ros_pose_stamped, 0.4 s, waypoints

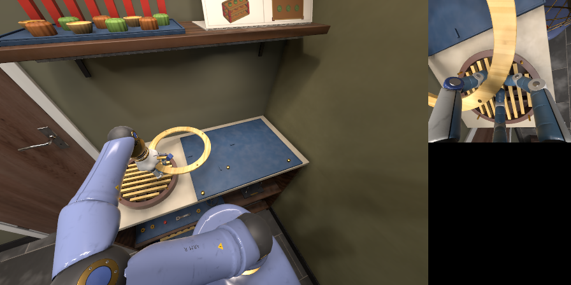R 420 237 989, 15 -16 -98, -64 74 -22, 27, tips 0 -31 148, 14 8 143, -14 9 143. Base. Camera 15 125 1531, 65 -23 -73, -33 -94 0
pose: {position: {x: 0.4203, y: 0.2375, z: 0.9894}, orientation: {x: -0.350, y: 0.931, z: -0.100, w: 0.044}}
gripper: {position: 0.0268}
thumb: {thumb_x: 0.0000, thumb_y: -0.0312, thumb_z: 0.1478}
index: {index_x: 0.0138, index_y: 0.0080, index_z: 0.1428}
middle: {middle_x: -0.0142, middle_y: 0.0094, middle_z: 0.1426}
base: {forward: 0.0000, left: 0.0000, turn_left: 0.000}

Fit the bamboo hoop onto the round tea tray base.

pose: {position: {x: 0.3531, y: 0.3873, z: 0.9682}, orientation: {x: -0.519, y: 0.843, z: -0.117, w: 0.071}}
gripper: {position: 0.0119}
thumb: {thumb_x: 0.0000, thumb_y: 0.0000, thumb_z: 0.1324}
index: {index_x: 0.0129, index_y: -0.0060, index_z: 0.1399}
middle: {middle_x: -0.0122, middle_y: -0.0076, middle_z: 0.1376}
base: {forward: -0.0001, left: 0.0002, turn_left: 0.000}
